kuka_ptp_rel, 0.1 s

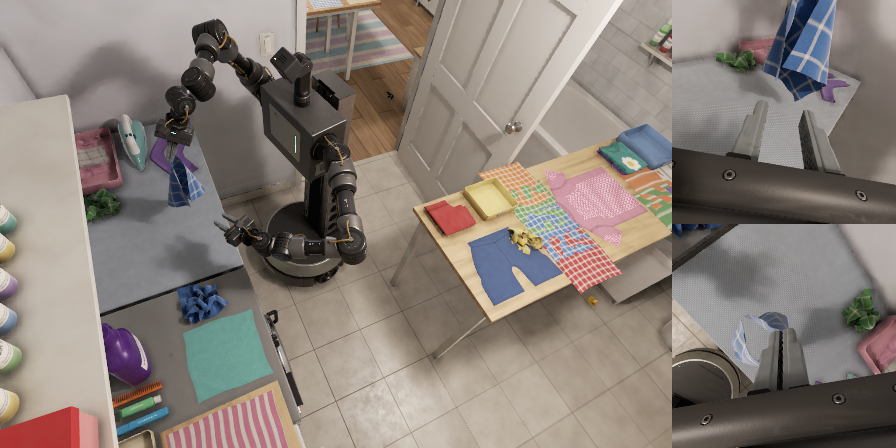R joints 149 -3 -127 80 -52 38 -55, 591 -18 1235, 44 6 -90, 72 -62 31, 2. L joints 84 64 -98 114 -2 22 78, 539 176 1043, 29 -94 -16, -96 -29 0, 32. Torso joints 678. Base. Camera 796 997 2238, -41 -39 -83, -78 62 9

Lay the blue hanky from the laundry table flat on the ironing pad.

R: PTP_REL {A1 0.03, A2 0.09, A3 0.24, A4 0.15, A5 -0.22, A6 -0.09, A7 -3.41}
R: GRIP(2.8)
L: PTP_REL {A1 -0.37, A2 -0.36, A3 -0.03, A4 -0.51, A5 0.42, A6 0.88, A7 -0.64}
